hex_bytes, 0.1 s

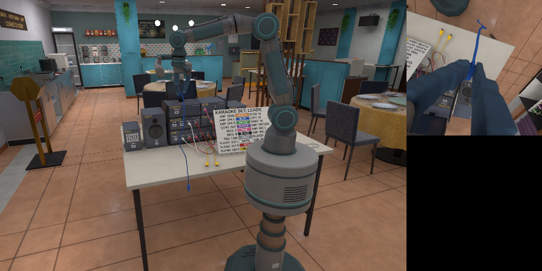R -120 236 1200, -4 99 13, -94 0 -33, 10. Base. Camera 1511, 0 36 93, 100 1 0

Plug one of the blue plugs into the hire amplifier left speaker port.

80B808860800800800FFC800800800
